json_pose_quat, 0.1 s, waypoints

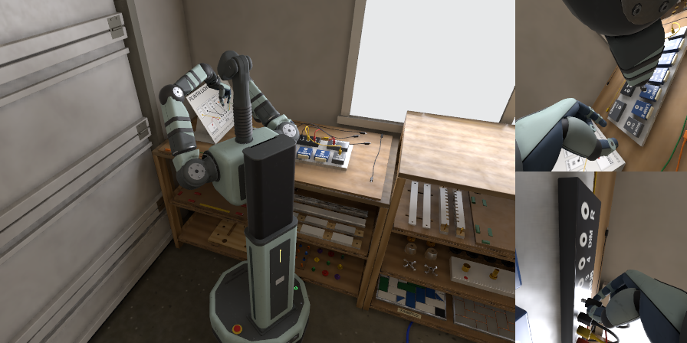R 336 -515 87, -52 -51 -69, 67 -74 4, 2, tips 13 28 104, 13 48 105, 6 38 53, -8 36 47. L 456 -167 328, 0 0 -100, -30 95 0, 13, tips 13 -21 104, 13 -57 105, 5 -37 62, -9 -34 55. Base. Camera -857 584 996, 66 -47 -58, -59 -81 -3
{"right": {"position": [0.336, -0.515, 0.087], "rotation": [0.158, 0.860, 0.326, -0.360], "gripper": 0.002, "thumb": [0.013, 0.028, 0.104], "index": [0.013, 0.048, 0.105], "middle": [0.006, 0.038, 0.053], "ring": [-0.008, 0.036, 0.047]}, "left": {"position": [0.456, -0.167, 0.328], "rotation": [0.002, 0.151, -0.989, -0.002], "gripper": 0.013, "thumb": [0.013, -0.021, 0.104], "index": [0.013, -0.057, 0.105], "middle": [0.005, -0.037, 0.062], "ring": [-0.009, -0.034, 0.055]}, "base": [0.000, 0.000, 0.000]}

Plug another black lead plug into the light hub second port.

{"right": {"position": [0.337, -0.515, 0.088], "gripper": 0.000, "thumb": [0.014, 0.035, 0.102], "index": [0.014, 0.041, 0.103], "ring": [-0.008, 0.035, 0.048]}, "left": {"rotation": [0.001, 0.154, -0.988, -0.001], "gripper": 0.014, "thumb": [0.013, -0.020, 0.105], "index": [0.013, -0.058, 0.105]}, "base": [0.000, 0.000, 0.001]}
